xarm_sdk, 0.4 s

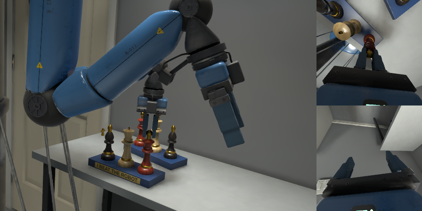R 375 -358 328, 41 -20 -89, 49 87 3, 94. L 354 141 168, 0 0 -100, 96 -29 0, 20. Base. Camera 86 -852 467, 27 94 -19, 96 -26 10
right.set_servo_cartesian([375.1, -358.1, 328.1, 178.0, 27.2, 149.7])
right.set_gripper_position(850)
left.set_servo_cartesian([354.4, 141.3, 167.5, -179.8, 0.2, 73.1])
left.set_gripper_position(184)
base.move(0.0, 0.0, 0.0)

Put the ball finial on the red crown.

right.set_servo_cartesian([375.5, -358.0, 327.9, 178.0, 27.2, 149.7])
left.set_servo_cartesian([354.5, 141.3, 166.4, -179.8, 0.2, 23.1])
left.set_gripper_position(0)
base.move(-0.1, 0.0, 0.0)
